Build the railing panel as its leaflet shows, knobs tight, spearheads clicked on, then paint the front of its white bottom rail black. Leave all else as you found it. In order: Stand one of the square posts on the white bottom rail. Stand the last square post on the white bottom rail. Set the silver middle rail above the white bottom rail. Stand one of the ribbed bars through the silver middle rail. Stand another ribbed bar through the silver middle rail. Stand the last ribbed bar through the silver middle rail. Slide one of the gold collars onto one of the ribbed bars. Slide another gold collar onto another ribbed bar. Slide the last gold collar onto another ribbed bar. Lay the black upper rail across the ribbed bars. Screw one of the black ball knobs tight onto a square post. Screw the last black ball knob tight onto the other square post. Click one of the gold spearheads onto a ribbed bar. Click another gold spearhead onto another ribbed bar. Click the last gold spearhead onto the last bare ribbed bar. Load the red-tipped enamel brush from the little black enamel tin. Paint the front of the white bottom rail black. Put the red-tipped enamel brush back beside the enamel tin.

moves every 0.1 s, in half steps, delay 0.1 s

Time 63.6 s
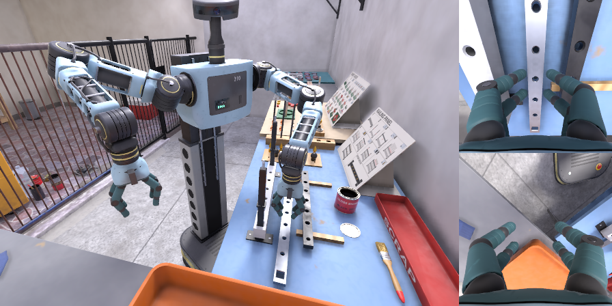C529 R437597366500600501587499550059t519462631i519537631m481537631r481463631e388515417 L547641399500600500596500471027t519523630i519480629m481480629r481520629e578560465

L501550503i500495501r500505501
L501546503
L501532503
hold
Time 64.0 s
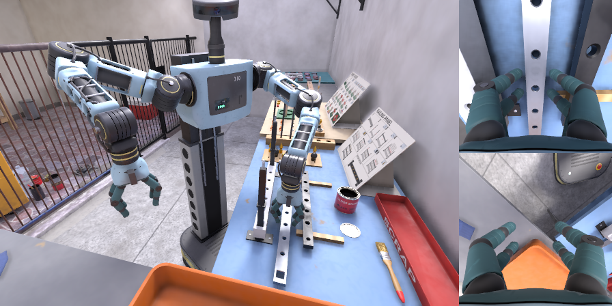C529 R437597366500600501587499550059t519462631i519537631m481537631r481463631e388515417 L547649399500600500596500470040t519528631i519472631m481472631r481528631e575564465

hold
hold
hold
Lt500495500i500505500m500505500r500495500
hold
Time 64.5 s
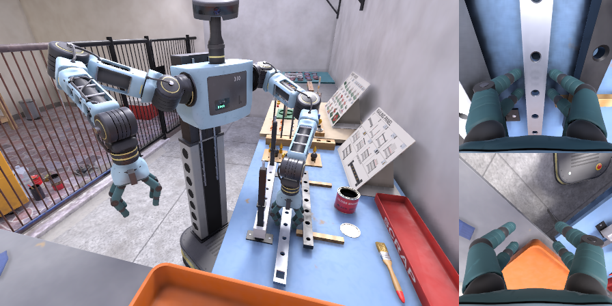C529 R437597366500600501587499550059t519462631i519537631m481537631r481463631e388515417 L547651399500600500596500470040t519528631i519472631m481472631r481528631e574565465

Lt500495500i500505500m500505500r500495500
Lt500495500i500505500m500505500r500495500
Lt500499499i500502499m500502499r500498499
Lt500486495i500521492m500521492r500479492
Lt500474488i500538480m500538480r500463480
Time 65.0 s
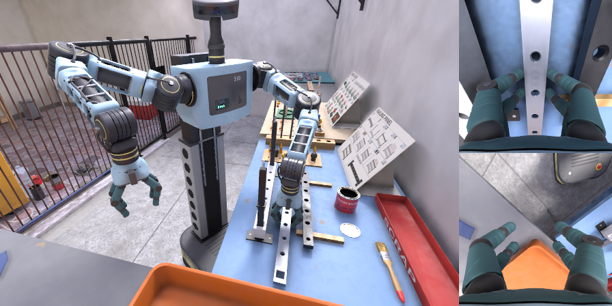C529 R437597366500600501587499550059t519462631i519537631m481537631r481463631e388515417 L547651399500600500596500470031t519523631i519476632m481476632r481524631e575565465

Lt500467482i500547468m500547468r500454469
L499488502t500468483i500546469m500546469
L499470502r500455470e508478497
L499454502
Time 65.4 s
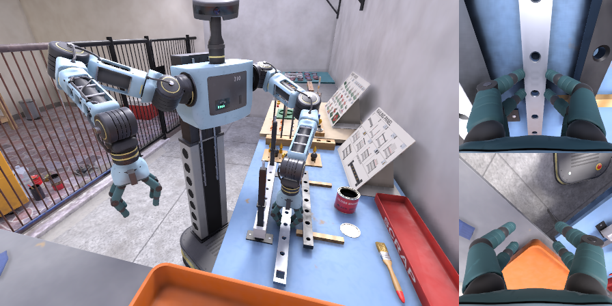C529 R437597366500600501587499550059t519462631i519537631m481537631r481463631e388515418 L547651399500600500596500470027t519521630i519478631m481478631r481521630e575566465

L499444502
L500446504
hold
L501478503
